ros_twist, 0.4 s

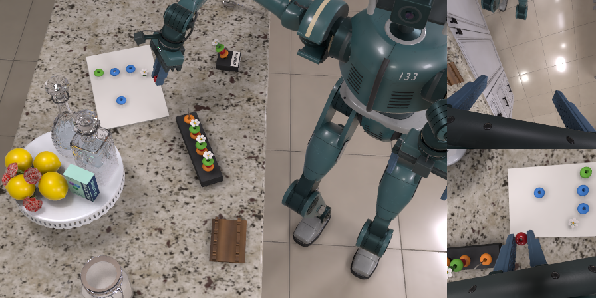R 361 -540 130, 30 -18 -94, -52 -85 0, 19. L 434 207 353, 0 0 -100, 0 100 0, 110. Base. Camera 1266 259 1526, -48 -31 -83, -55 84 0

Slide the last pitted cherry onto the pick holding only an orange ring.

right_twist: {linear: {x: 0.033, y: 0.212, z: -0.002}, angular: {x: 0.00, y: 0.00, z: 0.48}}
right_gripper: {position: 0.012}
left_twist: {linear: {x: 0.000, y: 0.000, z: 0.000}, angular: {x: 0.00, y: 0.00, z: 0.00}}
left_gripper: {position: 0.110}
cmd_vel: {linear: {x: 0.000, y: 0.000}, angular: {z: 0.000}}
